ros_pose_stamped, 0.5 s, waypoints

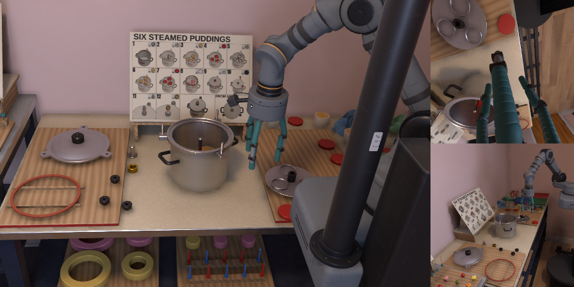R 402 203 176, 1 0 -100, -90 -44 -1, 84. Base. Camera -600 474 864, 83 -12 -54, -10 -99 7
pose: {position: {x: 0.4025, y: 0.2030, z: 0.1760}, orientation: {x: -0.849, y: 0.528, z: -0.003, w: 0.003}}
gripper: {position: 0.0838}
base: {forward: 0.0000, left: 0.0000, turn_left: 0.000}

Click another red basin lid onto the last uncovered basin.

pose: {position: {x: 0.3299, y: 0.1212, z: 0.0591}, orientation: {x: -0.849, y: 0.528, z: -0.001, w: 0.000}}
base: {forward: 0.0000, left: 0.0001, turn_left: 0.000}
